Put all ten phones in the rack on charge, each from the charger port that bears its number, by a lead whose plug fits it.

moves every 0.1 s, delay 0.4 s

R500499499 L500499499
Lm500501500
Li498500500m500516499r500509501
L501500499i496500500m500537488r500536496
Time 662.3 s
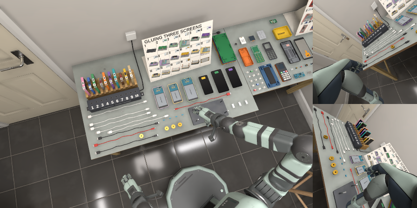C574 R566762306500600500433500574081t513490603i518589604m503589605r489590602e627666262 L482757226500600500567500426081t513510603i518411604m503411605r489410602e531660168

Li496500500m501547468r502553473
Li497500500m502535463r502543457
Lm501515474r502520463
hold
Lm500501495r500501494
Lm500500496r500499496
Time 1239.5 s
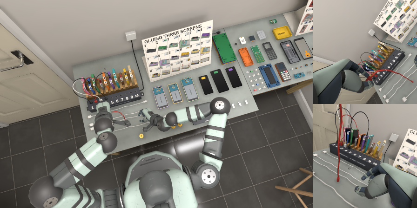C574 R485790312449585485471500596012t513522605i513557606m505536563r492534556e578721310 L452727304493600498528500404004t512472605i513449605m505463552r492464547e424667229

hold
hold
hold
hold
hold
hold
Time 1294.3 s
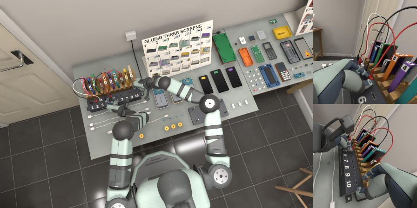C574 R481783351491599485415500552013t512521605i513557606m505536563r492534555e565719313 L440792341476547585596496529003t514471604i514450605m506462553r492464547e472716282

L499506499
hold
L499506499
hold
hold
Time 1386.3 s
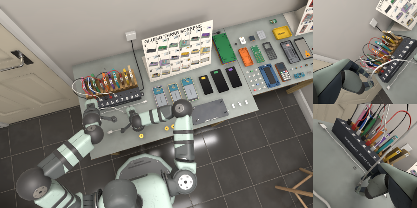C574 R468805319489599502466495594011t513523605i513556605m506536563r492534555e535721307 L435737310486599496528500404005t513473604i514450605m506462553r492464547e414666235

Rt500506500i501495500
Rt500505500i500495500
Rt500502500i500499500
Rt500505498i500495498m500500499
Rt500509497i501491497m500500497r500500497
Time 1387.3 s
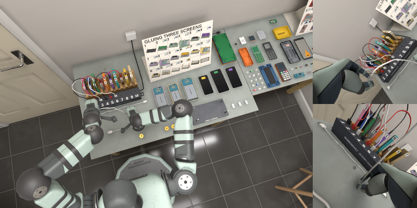C574 R468805320489599502466495594001t513530605i513550605m506537562r492534555e535721307 L435737310486599496528500404005t513473604i514450605m506462553r492464547e414666235

Ri502491497m500500497r500500498
hold
R500498499r500500498
R500494499i501491497m500500498r500501498 L498501498501499499500
R500489499500500501500 L496502498502497497500
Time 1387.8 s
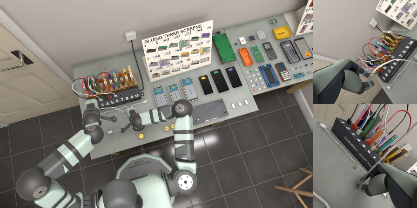C574 R468805320489599502466495594001t513530604i513550605m506537557r492534551e535721307 L435737310486599496528500404005t513473604i514450605m506462553r492464547e414666235

R500484501499501502500 L493502498503496496500
R500480502499501502500m500501499r500501499e511492498 L491503498504494495500
R501477503499500503500 L491504498505493494500
R501477503499500503500 L491506498506492493500
R501477504499501503500 L491506498506492493500
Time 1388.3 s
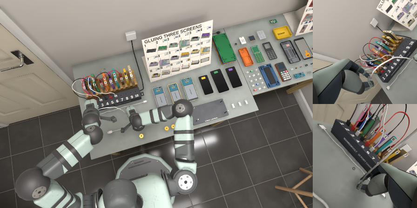C574 R468803320488599502466494594001t513530604i514550605m506537554r492535548e536720307 L434738310488599497530501405005t513473604i514450605m506462553r492464547e413666234

R501479504499501503500 L491506499505492493500
R502481506499500503500 L491506499505492493500
R502483507498500503500 L492507499506492493500
R501483507498500503500 L493508499506492493500
R500482506499500503500 L494507500506492493500
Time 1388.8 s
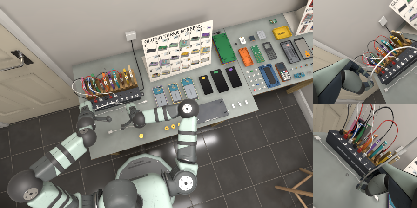C574 R468792321483599500468495594001t513530604i513550605m506538553r492536547e542714306 L430741310499600506542505409005t513473604i514450605m506462553r492464547e407668233

R499480506499501503500 L496508500505492493500
R499479506499501503500 L498508501505492493500
R498478507499501503500e507496497 L499509502506492493500
R498477508499500503500 L499510504506492493500
R496477508498500503500 L500511504506492494500
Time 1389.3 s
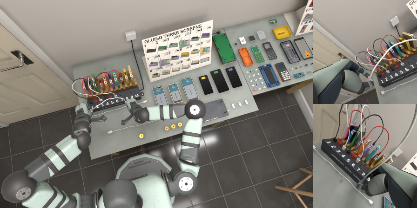C574 R468783325478598497468495595001t513530604i513550605m506538553r492536547e548710304 L426744311510598516555508417005t513473604i514450605m506462553r492464547e401671232

R494476508499501503500 L500511505506492493500
R493476507499501503500 L501512505505492493500
R492475508499500503500 L501513506505492493500
R491474509499500503500 L501513506506492493500
R491475510499500503500 L502512506506492493500
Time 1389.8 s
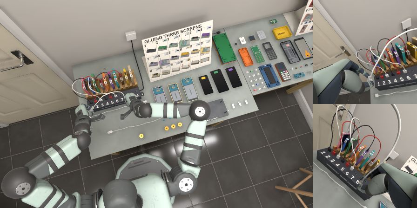C574 R467772329473596495469496595001t513530604i513550605m506538553r492536547e551707302 L426749313519594528568508427005t513473604i514450605m506462553r492464547e399674235

R491475510499501503500 L502512506505493494500
R491476511499501503500 L502512507505493494500
R489476512 L504513508505494495500
R486477512499500502500 L506515509504495496500
R484478513e481496501 L507516510503496496500
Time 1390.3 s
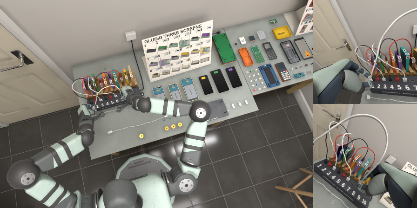C574 R462759334468594493470497595001t513530604i513550605m506538553r492536547e550702300 L427756317526588540578505438005t513473604i514450605m506462553r492464547e400677241

R482479514499500502500 L508515511503496496500
R481480515 L507513510503496496500
R482483517500500501500 L505509508503496497500
R483487518500501501500 L503504505502497498500
R484492520 L501500503501498498500
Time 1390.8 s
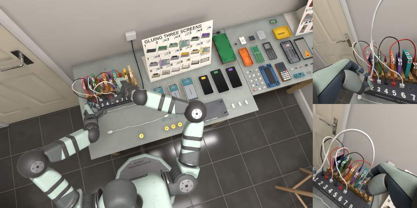C574 R455746342464593492471498596001t513530604i513550605m506538553r492536547e542698299 L429764323529582549585502447005t513473604i514450605m506462553r492464547e404683252

R484495522 L500498501501499499500
R483496524 L499497501
R483497524 L499496501e497503501
R482498524 L500496501
R482501523 L500497501
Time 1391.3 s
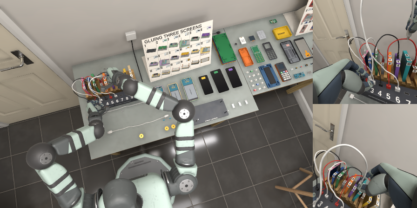C574 R446740351462592491472498596001t513530604i513550605m506538553r492536547e531696299 L431767327530579554588500452005t513473604i514450605m506462553r492464547e407685255

R483503522 L499496502
R485504519e445527485 L499496503
R487502515501501501500 L499497502
R489499513502501502500t502508498r500501500 L500498501
R490502510501500501500 L500499501
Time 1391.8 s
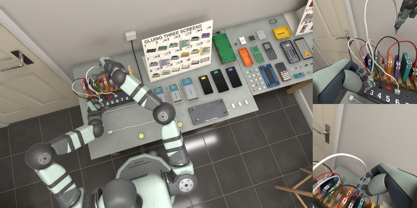C574 R437739364463592490472498596001t513530604i513550605m506538553r492536547e512700296 L431766328529579554588500452005t513473604i514450605m506462553r492464547e406686255

R494509507 L501500501
R496517503e506519509 L501502500
R497521501 L500506498
R500525499e501518505 L500510497
R500522499e502511503 L500511497e500508506
